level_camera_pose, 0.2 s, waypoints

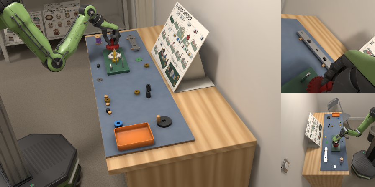R -196 690 1539, 4 100 -3, 86 -2 50, 9, tips 15 35 124, 24 59 125, 6 59 125, -10 43 56. Base. Camera 780, -4 55 83, 100 6 0
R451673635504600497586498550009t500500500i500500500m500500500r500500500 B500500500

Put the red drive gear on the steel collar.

R451674635504600497586498550000t500510497i499495498m500495498
